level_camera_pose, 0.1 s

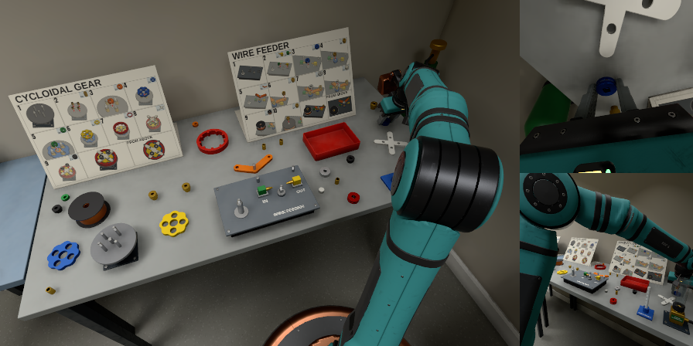R 409 718 830, -8 94 33, -98 -1 -22, 33. Camera 734, -5 76 64, 100 6 0
R602680457492594533402499478033

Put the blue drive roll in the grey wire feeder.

R602677457493594534402500478023
